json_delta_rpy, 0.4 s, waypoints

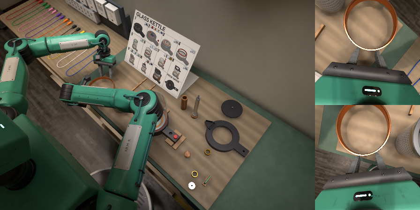R 384 303 44, 37 16 -92, 39 -92 0, 46. L 538 375 46, -37 -18 -91, -43 90 -1, 47. Base. Camera 217 -350 916, 35 37 -86, 65 -75 -6

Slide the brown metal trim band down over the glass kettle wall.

{"right": {"position": {"x": 5.8, "y": 1.8, "z": 22.5}, "rotation": {"roll": 0.4, "pitch": -1.0, "yaw": 0.3}}, "left": {"position": {"x": -4.2, "y": -3.2, "z": 21.1}, "rotation": {"roll": -0.5, "pitch": 0.9, "yaw": -0.4}, "grip": 0.42}, "base": {"forward": 0.1, "left": 0.0, "turn_left": 0.0}}
